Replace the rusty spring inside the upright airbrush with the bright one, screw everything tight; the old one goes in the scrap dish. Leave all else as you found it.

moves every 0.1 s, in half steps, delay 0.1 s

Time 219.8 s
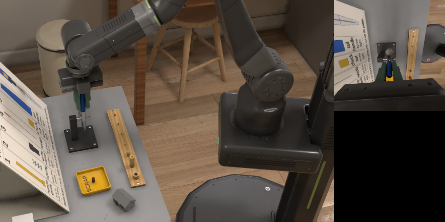C543 R451762534500600500597500524014e527651540

R502502501500612500500
R502502501500604500515
R502502501500566500507
R504502502500526500500
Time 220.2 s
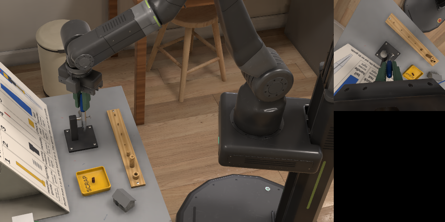C543 R451762534500600500584500446014e527651540

hold
R502500501500492500500
R502496501500454500500
R502496501500412500500
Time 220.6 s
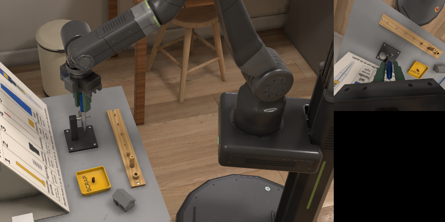C543 R451763534500600500579500439021e527651540

R502498501499392502500
R502498501499388502500
R502498501500388500500
R502498501500388500500
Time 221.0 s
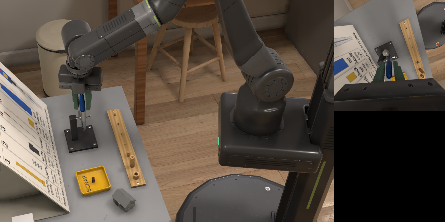C543 R451762534500600500600500507021e527651540

R502500501500388500500
R502498501500388500500
R502498501500388500500
R502498501500388500500
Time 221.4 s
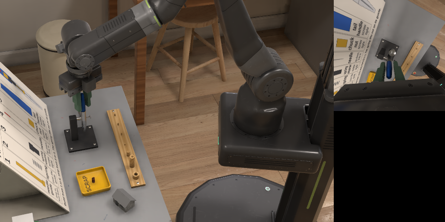C543 R451762534500600500562500579021e527651540

R502498501500388500500
R503498499500388500500
R503498499500388500500
R502498501500388500500
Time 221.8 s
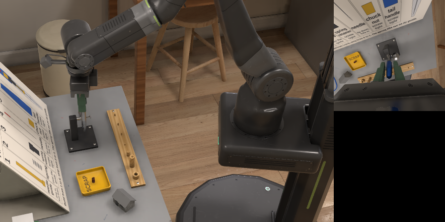C543 R451762534500600500483500599021e527651540

R502500501500388500500
R504500502500388500500
R504498502500388500500
R502496501500388500500
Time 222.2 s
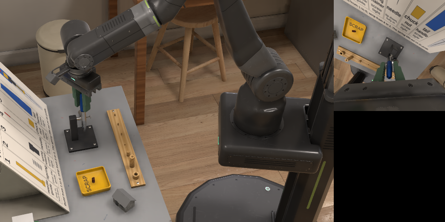C543 R451763534500600500416501554021e527651540

R502498501499388502500
R502500501499388502500
R502498501500390500500
R502498501502390501500
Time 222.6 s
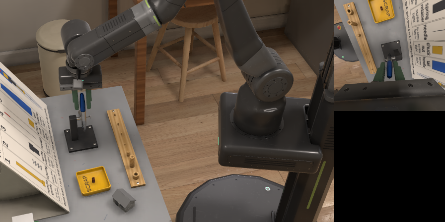C543 R451762534500600500403500474021e527651540

R502498501500388500500
R504498500500394500500
R502498501499434502500
R502498501499476502500
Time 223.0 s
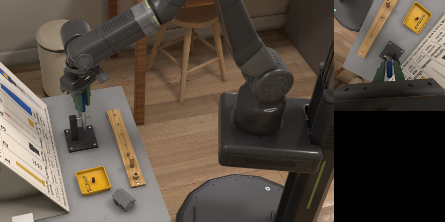C543 R451762534500600500452501412021e527651540

hold
R502500501500500500478
hold
hold
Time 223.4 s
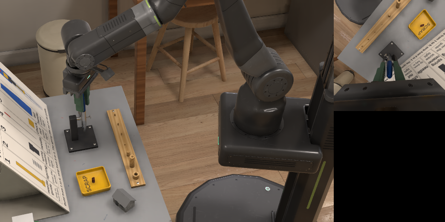C543 R451762534500600500462500407021e527651540

hold
hold
hold
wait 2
R502498501500548500500
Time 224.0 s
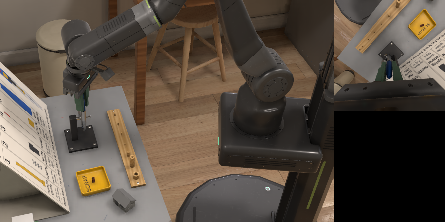C543 R451762534500600500462500407015e527651540

R502498501500594500500
R502498501500610500500
R502498501500610500500
R504498502500612500500
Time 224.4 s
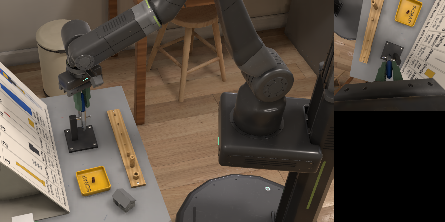C543 R451762534500600500420500440015e527651540

R504498502500612500500
R504498502500612500500
R504498502500612500500
R504498502500612500500
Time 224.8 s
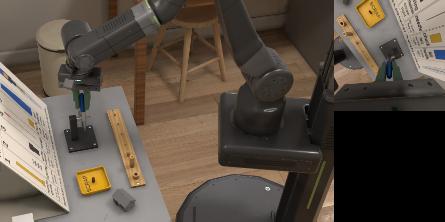C543 R451762534500600500402500519015e527651540

R504498502500612500500
R504498502500612500500
R504498502500612500500
R504498502500612500500
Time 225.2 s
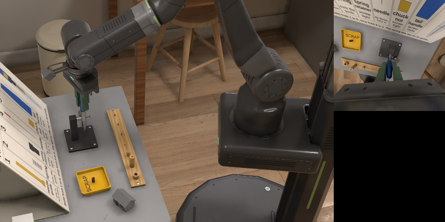C543 R451762534500600500448500586015e527651540

R504498502500612500500
R504498502500612500500
R504498502500612500500
R504498502500612500500
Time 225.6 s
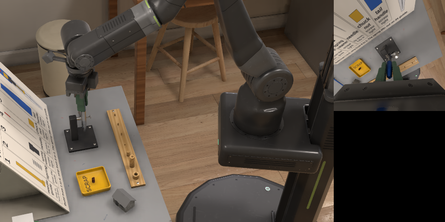C543 R451763534500600500528500596015e527651540

R504498502500612500500
R504498502500612500500
R504498502500612500500
R504498502500612500500
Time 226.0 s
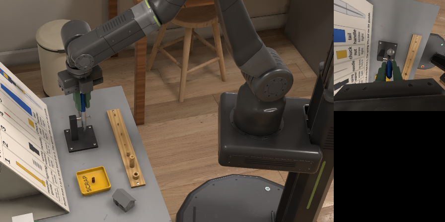C543 R451763534500600500590500543015e527651540

R504498502500612500500
R504498502500612500500
R504498502501604498514
R504498502501566498507
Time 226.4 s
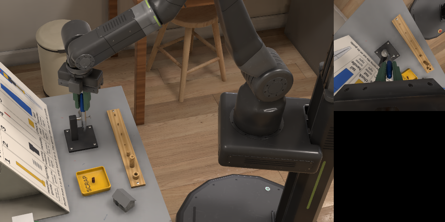C543 R451763534500600500593500462015e527651540

R504498502500524500500
hold
hold
hold
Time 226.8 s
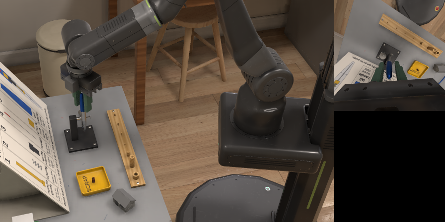C543 R451762534500600500578500437021e527651540

R500498500500492500500
R502498501500454500500
R502498501500412500500
R502498501500392500500
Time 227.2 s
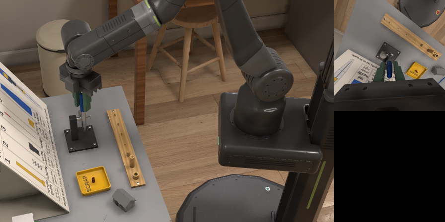C543 R451762534500600500586500449022e527651540

R502500501500388500500
R502500501500388500500
R503498499500388500500
R503498499500388500500
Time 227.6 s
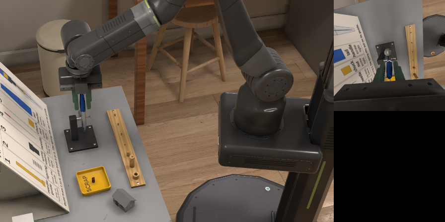C543 R451763534500600500596500528022e527651540

R502498501500388500500
R502498501500388500500
R502498501500388500500
R504498502500388500500
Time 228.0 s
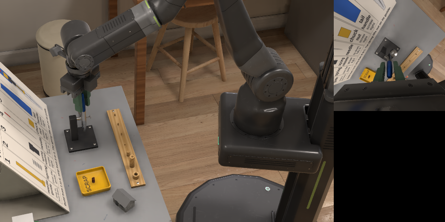C543 R451763534500600500544500590022e527651540

R504498502500388500500
R502498501500388500500
R502498501500390500500
R502500501500390500500
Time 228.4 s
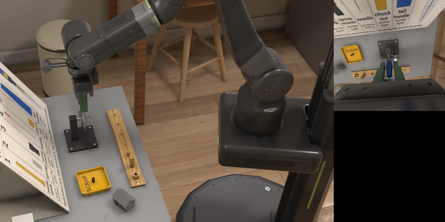C543 R451762534500600500463500593022e527651540

R502498501500388500500
R502498501500388500500
R502498501500388500500
R502498501500388500500
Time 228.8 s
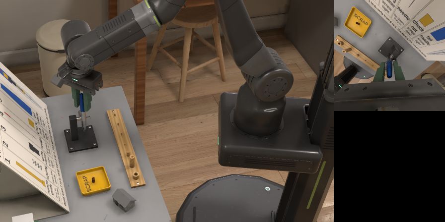C543 R451762534500600500407500536022e527651540

R502498501500388500500
R502500501500388500500
R502500501500388500500
R502498501500388500500
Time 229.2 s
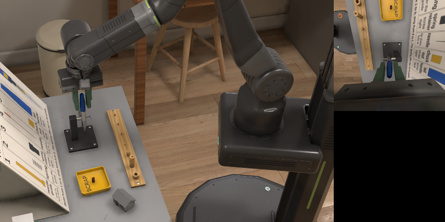C543 R451762534500600500411500455022e527651540

R504498500500396500500
R504498500499434502500
R502498501499476502500
hold
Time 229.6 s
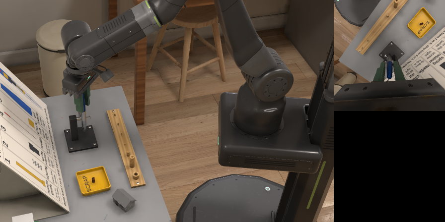C543 R451763534500600500460500408022e527651540

R502498501500500500478
R502498501
hold
hold
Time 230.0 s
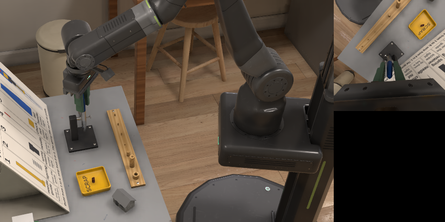C543 R451762534500600500462500407016e527651540

hold
hold
R502500501500546500500
R502500501500594500500
R502500501500612500500
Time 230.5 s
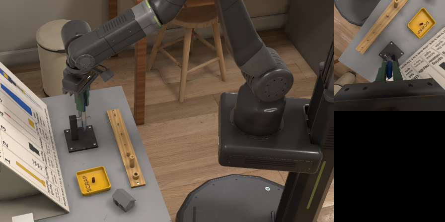C543 R451762534500600500450500413015e527651540

R502500501500612500500
R502500501500610500500
R502500501500610500500
R502500501500612500500
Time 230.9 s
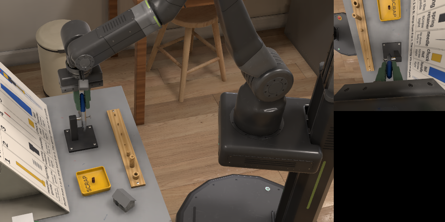C543 R451762534500600500403500478015e527651540

R502500501500612500500
R502500501500612500500
R502500501500612500500
R502500501500612500500
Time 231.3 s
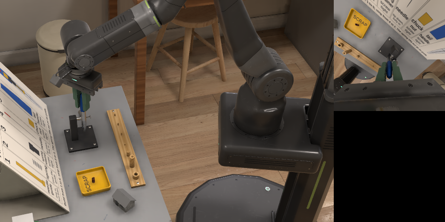C543 R451762534500600500418500557015e527651540

R504500502500612500500
R504500502500612500500
R504500502500612500500
R504500502500612500500
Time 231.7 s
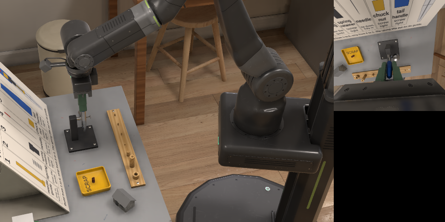C543 R451762534500600500487500599015e527651540

R504500502500612500500
R504500502500612500500
R504500502500612500500
R504500502500612500500
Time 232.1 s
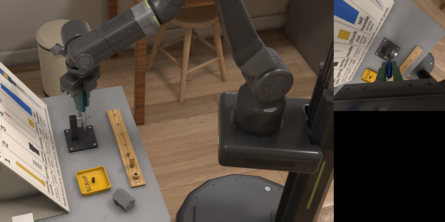C543 R451763534500600500565500576015e527651540

R504500502500612500500
R504500502500612500500
R502500501500612500500
R502500501501612498500
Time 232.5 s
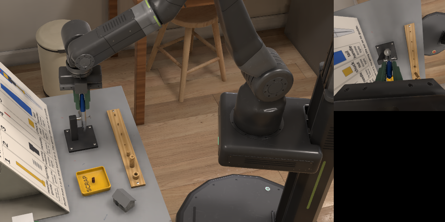C543 R451763534500600500600500503015e527651540

R502500501500604500515
R502500501500566500507
R502500501500524500500
hold
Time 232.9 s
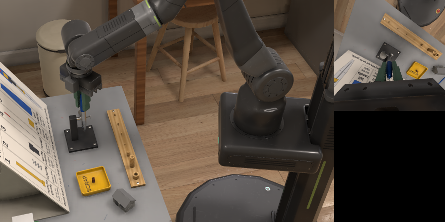C543 R451763534500600500579500438020e527651540

hold
hold
R502498501500492500500
R502498501500456500500
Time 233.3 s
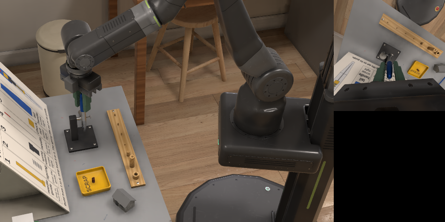C543 R451763534500600500578500437022e527651540

R502498501500418500500
R502498501500398500500
R502498501500394500500
R502498501500394500500
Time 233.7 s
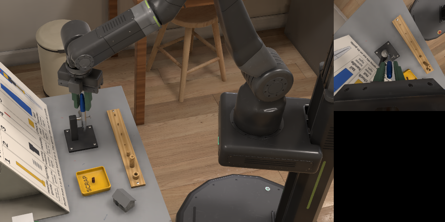C543 R451763534500600500599500483022e527651540

R503498499500396500500
R503498499500396500500
R502498501500394500500
R502500501500394500500
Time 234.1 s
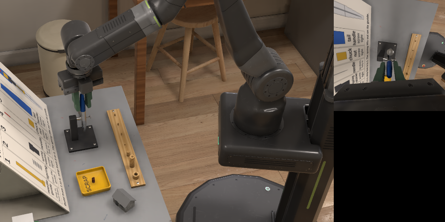C543 R451763534500600500582500558022e527651540

R502500501500394500500
R504498502500394500500
R504498502500394500500
R502498501500394500500
